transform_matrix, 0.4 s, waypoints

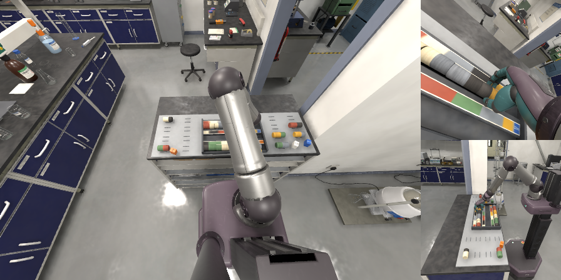R 566 -65 45, 0 0 -100, 100 -1 0, 29, tips 14 25 124, 23 69 125, 6 70 125, -10 43 56, -22 42 51. Base. Camera 10 151 796, 51 -2 -86, -4 -100 0
matrix: 0.014 1.000 0.001 0.566 1.000 -0.014 0.001 -0.065 0.001 0.001 -1.000 0.045; gripper: 0.029; thumb: 0.014 0.025 0.124; index: 0.023 0.069 0.125; middle: 0.006 0.070 0.125; ring: -0.010 0.043 0.056; little: -0.022 0.042 0.051
base: 0.000 0.000 0.000

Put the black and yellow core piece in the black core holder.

matrix: 0.013 1.000 0.000 0.566 1.000 -0.013 0.001 -0.064 0.001 0.000 -1.000 0.045; gripper: 0.017; thumb: 0.014 0.024 0.124; index: 0.023 0.070 0.125; middle: 0.006 0.071 0.125; ring: -0.010 0.043 0.055; little: -0.022 0.041 0.051
